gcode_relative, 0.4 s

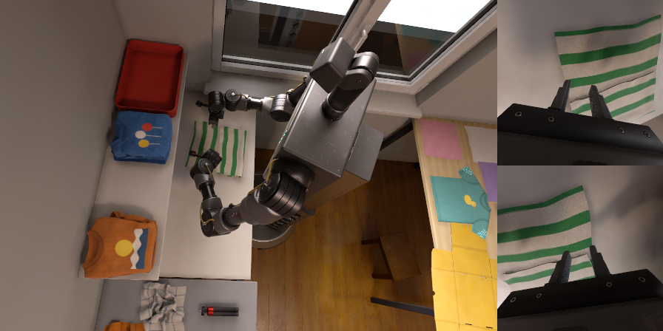R 468 -139 74, 0 1 -100, 33 -94 -1, 36. L 395 77 73, 20 -20 -96, -12 -98 18, 36. Base. Camera 172 513 1434, 2 -36 -93, -89 -42 14

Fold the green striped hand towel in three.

T1 G91 G1 X42.0 Y10.3 Z-12.4 A3.4 B-8.7 C6.9 S35.6
T2 G91 G1 X40.2 Y9.9 Z-11.7 A4.0 B-6.8 C1.7 S35.6
